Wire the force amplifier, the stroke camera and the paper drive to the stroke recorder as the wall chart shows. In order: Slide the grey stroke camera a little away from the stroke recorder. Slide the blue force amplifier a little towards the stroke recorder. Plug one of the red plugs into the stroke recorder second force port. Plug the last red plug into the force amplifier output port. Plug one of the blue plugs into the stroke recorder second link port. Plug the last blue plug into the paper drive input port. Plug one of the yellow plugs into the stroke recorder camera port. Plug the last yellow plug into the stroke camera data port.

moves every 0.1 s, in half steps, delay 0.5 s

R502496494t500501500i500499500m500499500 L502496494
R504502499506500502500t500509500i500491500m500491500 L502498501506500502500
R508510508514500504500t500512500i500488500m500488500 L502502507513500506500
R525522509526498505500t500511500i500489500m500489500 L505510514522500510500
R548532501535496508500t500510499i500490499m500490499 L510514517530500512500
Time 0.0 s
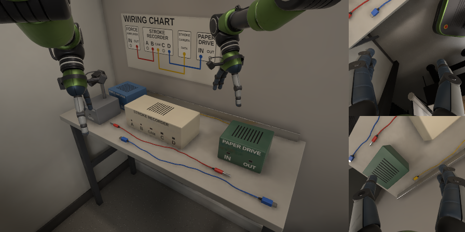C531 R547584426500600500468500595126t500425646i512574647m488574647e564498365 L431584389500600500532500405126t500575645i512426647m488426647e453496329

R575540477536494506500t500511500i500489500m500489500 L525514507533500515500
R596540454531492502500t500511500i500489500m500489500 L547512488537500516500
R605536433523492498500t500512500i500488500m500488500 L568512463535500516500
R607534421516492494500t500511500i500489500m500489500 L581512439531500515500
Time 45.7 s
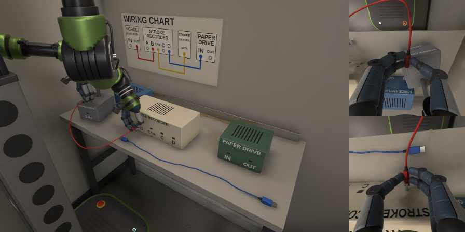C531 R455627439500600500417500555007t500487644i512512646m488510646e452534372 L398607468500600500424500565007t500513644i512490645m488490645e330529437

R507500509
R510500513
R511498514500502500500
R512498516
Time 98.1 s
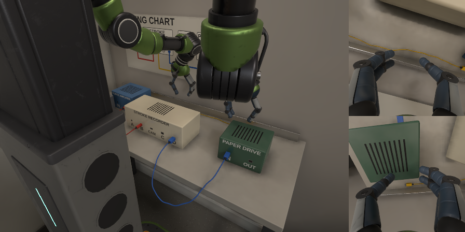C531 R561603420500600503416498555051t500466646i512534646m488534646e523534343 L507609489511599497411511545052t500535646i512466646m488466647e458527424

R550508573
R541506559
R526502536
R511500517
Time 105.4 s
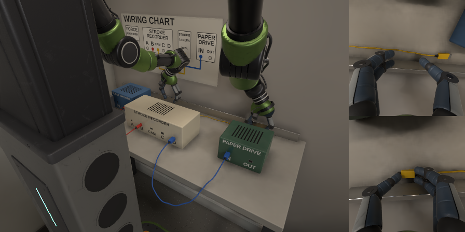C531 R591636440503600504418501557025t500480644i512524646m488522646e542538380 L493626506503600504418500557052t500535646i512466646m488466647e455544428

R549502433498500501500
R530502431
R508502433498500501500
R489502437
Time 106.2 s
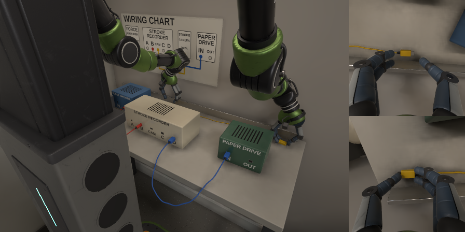C531 R610636422502600503418500557025t500480644i512524646m488522646e548541369 L493626506503600504418500557052t500535646i512466646m488466647e455544428

hold
Rt500507498m500495499
hold
R498502497
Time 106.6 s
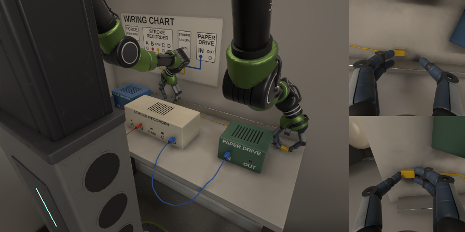C531 R608636414501600502418500557025t500480644i512523646m488522646e542546360 L493626506503600504418500557052t500535646i512466646m488466647e455544428

hold
L500500497
L508508497498498501500
L516518495498494501500
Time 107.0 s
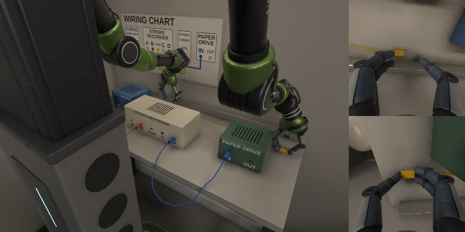C531 R605636410501600502418500557025t500480644i512523646m488522646e539548356 L493626506503600504418500557052t500535646i512466646m488466647e455544429

L525530493498490501500
L529536492498490501500
L522536493498492501500
L512530493
L503522495
L500516497
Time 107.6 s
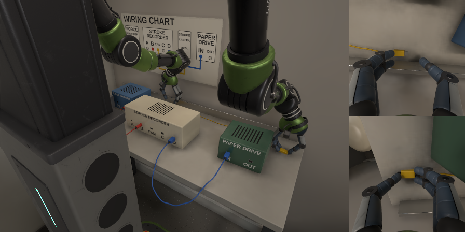C531 R605636410501600502418500557025t500480644i512523646m488522646e539548356 L493627506503600504418500557052t500535646i512466646m488466647e456543430

L499510498500500500500
hold
hold
hold
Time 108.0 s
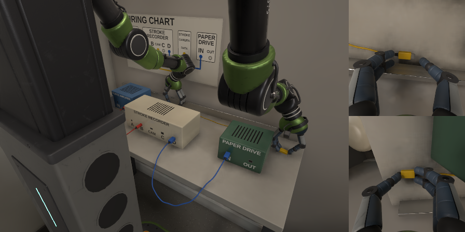C531 R605636410501600501418500557025t500480644i512523646m488522646e539548356 L498634505502600503415500552052t500535646i512466646m488466647e462539435

hold
Lt500495500i500505500m500505500
hold
Lt500495500m500505500
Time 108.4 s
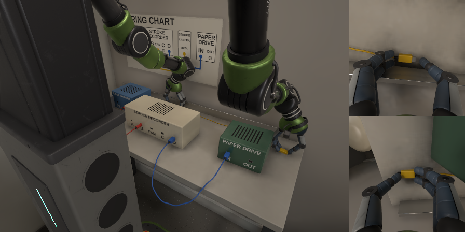C531 R605636410501600502418500557025t500480644i512523646m488522646e539548356 L498636505502600503415500552052t500535646i512466646m488466647e463538436

Lt500495500i500505500m500505500
Lt500495500i500505500m500505500
Lt500495500m500505500
Lt500495500i500504500m500505500
Lt500499500i500500501m500505500
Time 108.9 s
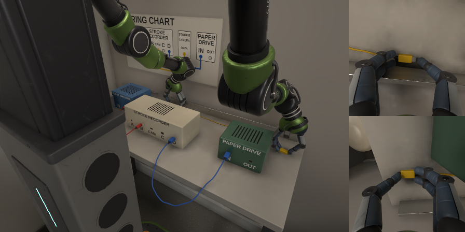C531 R605636410501600502418500557025t500480644i512523646m488522646e539548356 L498636505502600503415500552045t500531646i512470646m488470647e463538436

Lt500498500i500501500m500501500
Lt500495498i500504499m500503499
Lt500491497i500507498m500505498
Lt500491497m500507498
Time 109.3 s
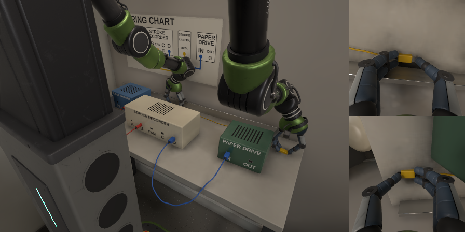C531 R605636410501600502418500557025t500480644i512523646m488522646e539548356 L498636505502600503415500552035t500526646i512474646m488475647e463538436

L495500494498500501500t500495499m500505499
L490500487495502504500t500497500i500504499
L486500478492502506500t500496499m500504499
L479500470488504507500t500494499i500505499m500505499
L476500463486504508500
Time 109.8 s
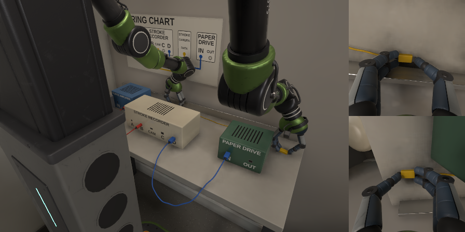C531 R605636410501600502418500557025t500480644i512523646m488522646e539548356 L498636505502600503415500552030t500523645i512476646m488476647e463538436

L474500460486506508500
L474500460486506508500t500493498i500506499m500505499
L472500461485506510500
L474500464485504510500
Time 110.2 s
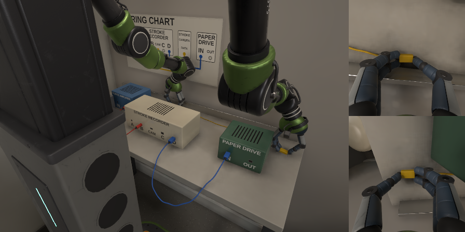C531 R605636410501600502418500557025t500480644i512523646m488522646e539548356 L497636504501600502415500553026t500521644i512477646m488478646e463538436

L477500467486504508500
L483500475
Ri500494498m500496500 L489502483494502502500
hold
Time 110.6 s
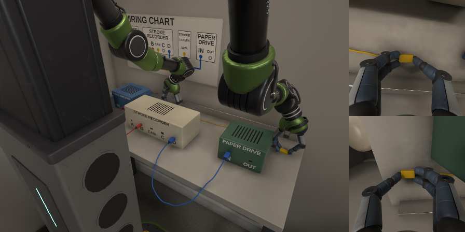C531 R605636410501600502418500557025t500480644i512523646m488522646e539548356 L493636498495600494417499555026t500521645i512478646m488479646e461540433

hold
hold
Rt500506498i500495499m500497499 Lt500494498i500504499m500503499
Rt500502500i500498500m500499500 Lt500498500i500501500m500501500
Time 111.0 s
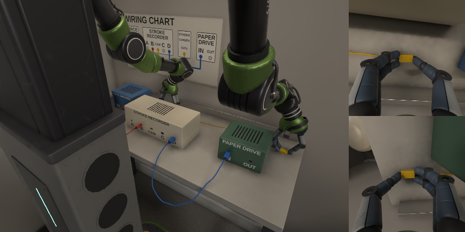C531 R605636410501600502418500557025t500480644i512523646m488522646e539548356 L490636493491599487418500557025t500521645i512478646m488479646e459541431

Rt500499500i500501500m500501500 Lt500501500i500499500m500499500
Rt500498500i500502500m500502500 Lt500502500i500498500m500498500
Rt500496500i500504500m500504500 Lt500504500i500496500m500496500
Lt500504500
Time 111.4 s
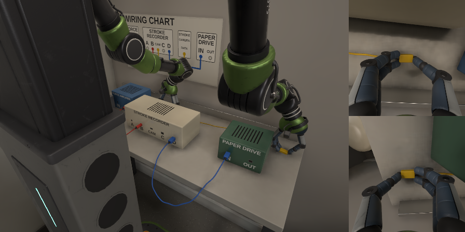C531 R605636410501600502418500557025t500480644i512523646m488522647e539548356 L489636492490599486418500558025t500521645i512478646m488479646e459542431

Rt500497500i500502500 Lt500504500
Rt500498500i500499500 Lt500503500
Ri500498500
hold
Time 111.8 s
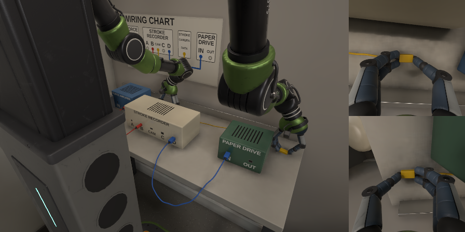C531 R605636410501600502418500557027t500480644i512524646m488523647e539548356 L489636492490599486418500558027t500521645i512477647m488478646e459542431

R499498498 L499496498
R499490498500504500500 L499490498503496500500t500499500
R499484498498508501500 L499482498504492499500t500500501m500499500
R500476500498516501500 L499476498509484498500t500501501
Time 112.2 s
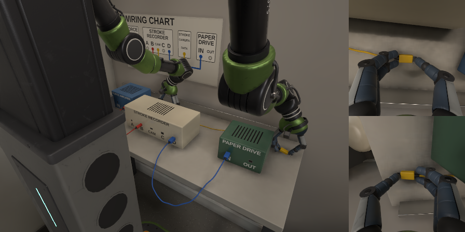C531 R605636409501600501418500557034t500476644i512527646m488526647e539548356 L489636492490599486418500558035t500526645i512473647m488475646e459542431

R500472500498524501500t500501502i500497501m500496500 L499474498510478497500t500498501i500504500m500503501
R498476501498534501500t500501500i500498500m500497499 L498478497512468496500t500497499i500503499m500502500
R497484500498542501500t500510497i500492498m500491497 L498486497512460496500t500488497i500509498m500508499
R497492500498546501500t500503499i500498499m500497499 L498492497513456497500t500497500i500502500m500502500
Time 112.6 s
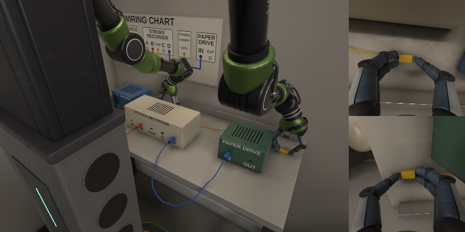C531 R605636409501600501418500557034t500475644i512525646m488526647e539548356 L489636492490599486418500557036t500527645i512473647m488475646e459542430

R497496500498546501500t500509498i500493499m500493499 L499496496510454497500t500491497i500507498m500507498
R497498500498548501500t500498501i500500501m500501501 L500496497509454498500t500504502i500499501m500498501
R499498498498548501500t500496502i500502501m500503501 L499498498508452497500m500498501
R499498498500548500500 L499498498506452498500
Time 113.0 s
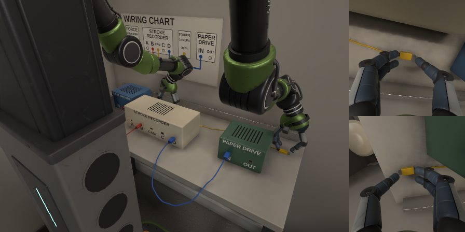C531 R605632410500600501425500567031t500476645i512524647m488524647e540547358 L489632492493599490412499547033t500525645i512475647m488476646e457543428

R499498498500548500500m500502501 L498498497506452498500
R497498500500548500500 L499498498504452499500t500501500
R497496500498548501500 L498498497503452500500i500499500
R497496500498548501500 L500498497502452499500
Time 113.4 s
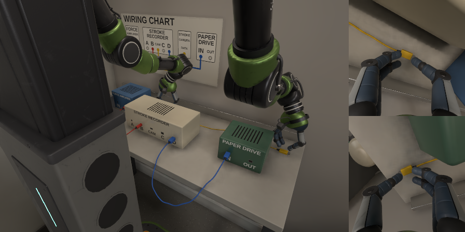C531 R605631410500600500446500584018t500483643i512518645m488518645e544545362 L489631491497600496403498523020t500518644i512481645m488481645e456543428

R497496500498546501500 L500498497502452499500
R497498500500546500500 L500498497502454499500
R499498498500548500500 L498498497500452500500
R499498498500548500500 L499496498500452500500
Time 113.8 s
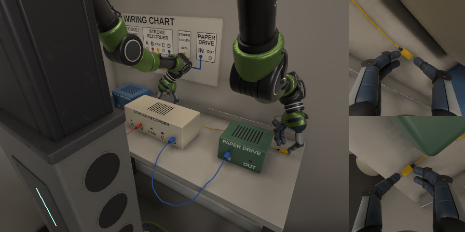C531 R605631410500600500471500596027t500478645i512521646m488522646e547543365 L489631491499600499400499496028t500523646i512479646m488478647e457542430

R498498497500548500500 L499498498500452500500
R497496500500548500500 L499498498500452500500
R496496498500548500500 L499498498500452500500
R497496500500548500500 L499496498500452500500
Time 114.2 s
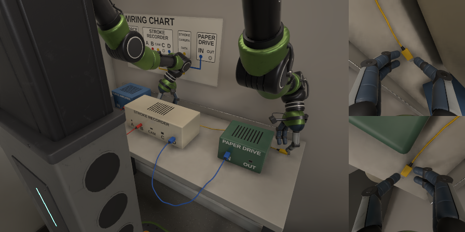C531 R604631410500600500494500600027t500477645i512521646m488522647e551540368 L490631491499600500404499472028t500523646i512478646m488478647e458541434

R497498500500546500500 L498498497500454500500
R497498500501540502500 L499498496499460498500
R498498497501534502500 L499498498499466498500
R498498497501522502500 L499498498500478500500
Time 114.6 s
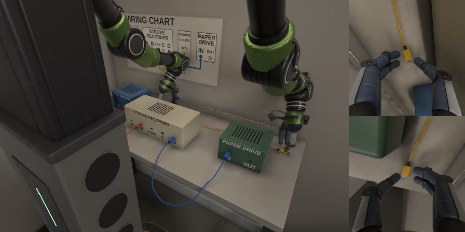C531 R604631410500600500525500597027t500477645i512521646m488522647e555538370 L490631491499600500417499444028t500523646i512478646m488478647e459539437

L499498498500488500500
hold
hold
hold
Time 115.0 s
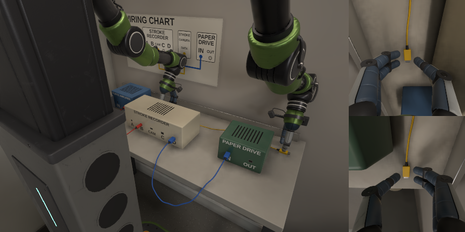C531 R604631410500600499549500587027t500477645i512521646m488522647e558537371 L490631491499600500435499424028t500523646i512478646m488478647e458538439

hold
hold
R497496500
hold
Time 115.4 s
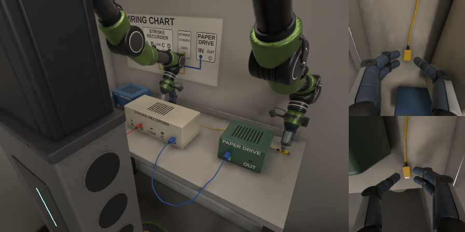C531 R604631410499600500558500582027t500477645i512521646m488522647e559536371 L490631491499600500443499418028t500523646i512478646m488478647e458538440

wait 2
R496508498499502498500 L499510493
R493518498 L500520490502498499500
R493526498 L501528492
R496528498 L501528494
R496520498
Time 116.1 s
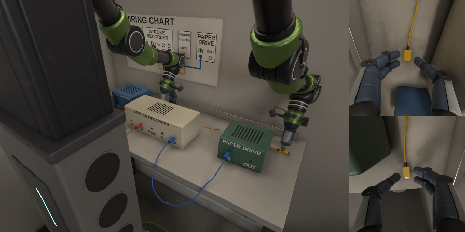C531 R604631410499600500558500582027t500477645i512521646m488522647e559536371 L490631491499600500443499418028t500523646i512478646m488478647e458538440

hold
L499502498
R498498497
hold
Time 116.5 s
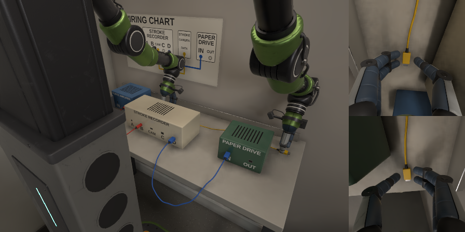C531 R603634410500600499558501581027t500477645i512521646m488522647e560535372 L490634490500600500444500417028t500523646i512478646m488478647e458538440

hold
L497498500499500498500
R499498498 L497498502
R499500498 L497500502
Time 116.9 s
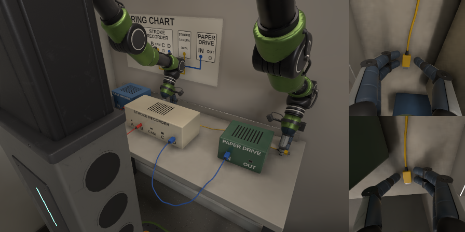C531 R603636410500600499558501581027t500477645i512521646m488522647e561534374 L490636490500600500444500417028t500523646i512478646m488478647e459536442

R499502498 L497502500
R499502498
hold
hold
Rt500504500i500497500m500496500 Lt500496500i500504500m500504500
